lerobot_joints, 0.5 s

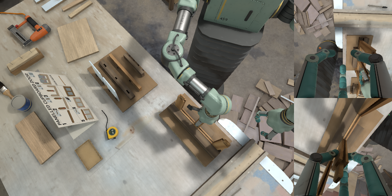R joints 85 4 -91 69 -130 105 62, 566 20 218, 4 -2 -100, -87 49 -4, 14, tips 0 -21 147, 7 10 142, -8 9 142. L joints 100 42 -92 90 -122 117 9, 542 254 350, 0 0 -100, 100 0 0, 46, tips 0 31 147, 26 -15 146, -27 -16 146. Torso joints 487. Base. Camera 850 -135 1157, -30 -15 -94, -34 94 -4
{"right_j1.pos": 84.7, "right_j2.pos": 4.3, "right_j3.pos": -91.4, "right_j4.pos": 68.6, "right_j5.pos": -129.8, "right_j6.pos": 104.5, "right_j7.pos": 61.5, "right_grip.pos": 10, "right_thumb_x.pos": 0.0, "right_thumb_y.pos": -20.7, "right_thumb_z.pos": 146.9, "right_index_x.pos": 6.8, "right_index_y.pos": 9.7, "right_index_z.pos": 142.4, "right_middle_x.pos": -8.1, "right_middle_y.pos": 9.5, "right_middle_z.pos": 142.1, "left_j1.pos": 100.1, "left_j2.pos": 41.7, "left_j3.pos": -91.9, "left_j4.pos": 89.6, "left_j5.pos": -121.9, "left_j6.pos": 116.6, "left_j7.pos": 9.1, "left_grip.pos": 32, "left_thumb_x.pos": 0.0, "left_thumb_y.pos": 31.2, "left_thumb_z.pos": 146.6, "left_index_x.pos": 26.4, "left_index_y.pos": -15.5, "left_index_z.pos": 146.3, "left_middle_x.pos": -26.7, "left_middle_y.pos": -15.6, "left_middle_z.pos": 146.2, "t1.pos": 486.8, "forward.pos": 0.0, "left.pos": 0.0, "turn_left.pos": 0.0}

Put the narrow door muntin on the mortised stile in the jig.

{"right_j1.pos": 84.7, "right_j2.pos": 4.3, "right_j3.pos": -91.4, "right_j4.pos": 68.7, "right_j5.pos": -129.8, "right_j6.pos": 104.6, "right_j7.pos": 61.5, "right_grip.pos": 20, "right_thumb_x.pos": 0.0, "right_thumb_y.pos": -28.5, "right_thumb_z.pos": 146.4, "right_index_x.pos": 16.3, "right_index_y.pos": 13.6, "right_index_z.pos": 143.4, "right_middle_x.pos": -16.8, "right_middle_y.pos": 13.3, "right_middle_z.pos": 143.2, "left_j1.pos": 100.1, "left_j2.pos": 41.7, "left_j3.pos": -91.9, "left_j4.pos": 89.6, "left_j5.pos": -121.9, "left_j6.pos": 116.6, "left_j7.pos": 9.0, "left_grip.pos": 32, "left_thumb_x.pos": 0.0, "left_thumb_y.pos": 31.4, "left_thumb_z.pos": 146.5, "left_index_x.pos": 26.1, "left_index_y.pos": -15.5, "left_index_z.pos": 145.9, "left_middle_x.pos": -26.5, "left_middle_y.pos": -15.7, "left_middle_z.pos": 146.2, "t1.pos": 486.8, "forward.pos": 0.0, "left.pos": -0.2, "turn_left.pos": 0.0}
